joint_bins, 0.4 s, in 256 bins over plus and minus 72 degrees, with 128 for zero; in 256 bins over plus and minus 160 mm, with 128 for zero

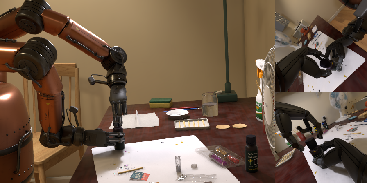R joints 17 81 7 113 -16 -88 50, 523 -68 48, 69 68 -26, 70 -71 0, 27, tips 12 19 104, 20 58 105, 5 59 105, -8 36 46. L joints -46 83 -59 83 -83 -65 59, 524 -69 99, 0 0 -100, -20 98 0, 46, tips 13 -10 104, 20 -68 106, 5 -68 105, -8 -34 55. Torso joints 124. Camera 722 -1500 503, -8 97 -21, 99 7 -8

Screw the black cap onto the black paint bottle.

128 128 128 128 128 128 128 38 128 128 128 128 128 128 128 128 128 128 128 128 107 125 132 155 165 176 164 145 128 128 128 128 128 128 128 128 128 128 128 128 128
